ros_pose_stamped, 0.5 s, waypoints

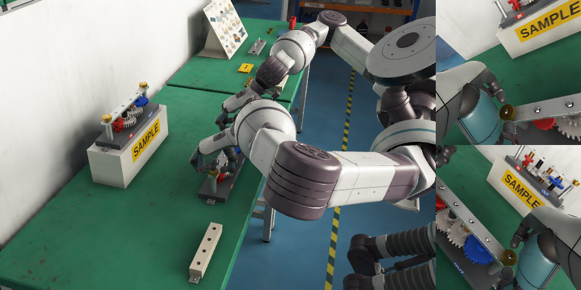R 666 -34 96, 3 1 -100, 91 40 3, 23, tips 24 28 133, 25 87 135, 8 55 92. L 647 229 96, 2 1 -100, -92 -40 -3, 22, tips 24 -29 133, 25 -88 135, 9 -54 93. Base. Camera 265 1194 877, 30 -78 -55, -93 -36 0
right_pose: {position: {x: 0.6657, y: -0.0339, z: 0.0958}, orientation: {x: 0.546, y: 0.837, z: 0.010, w: 0.010}}
right_gripper: {position: 0.0226}
right_thumb: {thumb_x: 0.0242, thumb_y: 0.0279, thumb_z: 0.1332}
right_index: {index_x: 0.0252, index_y: 0.0873, index_z: 0.1348}
right_middle: {middle_x: 0.0084, middle_y: 0.0545, middle_z: 0.0923}
left_pose: {position: {x: 0.6465, y: 0.2286, z: 0.0956}, orientation: {x: -0.835, y: 0.549, z: -0.006, w: 0.012}}
left_gripper: {position: 0.0219}
left_thumb: {thumb_x: 0.0238, thumb_y: -0.0288, thumb_z: 0.1333}
left_index: {index_x: 0.0251, index_y: -0.0879, index_z: 0.1352}
left_middle: {middle_x: 0.0086, middle_y: -0.0544, middle_z: 0.0929}
base: {forward: 0.0000, left: 0.0000, turn_left: 0.000}

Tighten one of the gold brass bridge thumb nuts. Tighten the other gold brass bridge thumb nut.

right_gripper: {position: 0.0041}
right_thumb: {thumb_x: 0.0243, thumb_y: 0.0413, thumb_z: 0.1334}
right_index: {index_x: 0.0265, index_y: 0.0733, index_z: 0.1350}
right_middle: {middle_x: 0.0084, middle_y: 0.0545, middle_z: 0.0935}
left_gripper: {position: 0.0042}
left_thumb: {thumb_x: 0.0238, thumb_y: -0.0413, thumb_z: 0.1333}
left_index: {index_x: 0.0264, index_y: -0.0733, index_z: 0.1353}
left_middle: {middle_x: 0.0086, middle_y: -0.0544, middle_z: 0.0922}
base: {forward: 0.0001, left: 0.0001, turn_left: 0.001}
